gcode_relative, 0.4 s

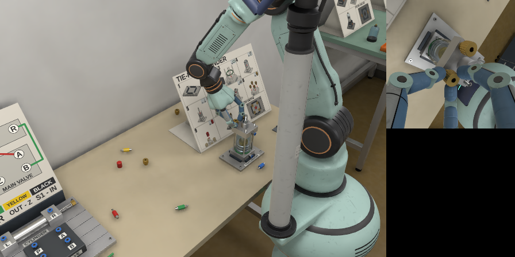R 318 13 163, -28 -38 -88, -90 -20 38, 17, tips 0 -16 146, 16 9 146, -14 8 146. Base. Camera -421 741 916, 64 -47 -61, -60 -80 0

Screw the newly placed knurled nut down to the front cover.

G91 G1 X0.4 Y0.5 Z-0.2 A-6.4 B-17.6 C-34.3 S1.5
